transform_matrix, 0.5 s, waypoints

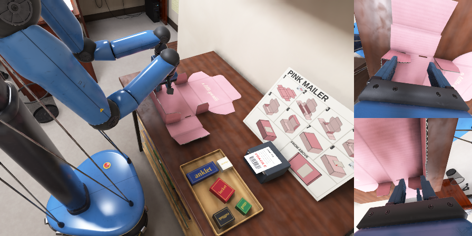R 456 59 105, 1 39 -92, -100 2 -1, 40. L 497 153 80, -1 0 -100, 100 -2 -1, 80. Base. Camera 171 -642 764, 30 58 -76, 90 -44 3
right matrix: -0.019 -1.000 0.015 0.456 -0.922 0.023 0.386 0.059 -0.386 -0.006 -0.922 0.105; gripper: 0.040
left matrix: 0.016 1.000 -0.008 0.497 1.000 -0.016 -0.003 0.153 -0.003 -0.008 -1.000 0.080; gripper: 0.080
base: 0.000 0.000 0.000

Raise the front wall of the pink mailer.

right matrix: -0.015 -1.000 0.011 0.413 -0.899 0.018 0.438 0.055 -0.438 -0.003 -0.899 0.067; gripper: 0.028
left matrix: 0.016 1.000 0.004 0.495 1.000 -0.016 -0.001 0.153 -0.001 0.004 -1.000 0.074
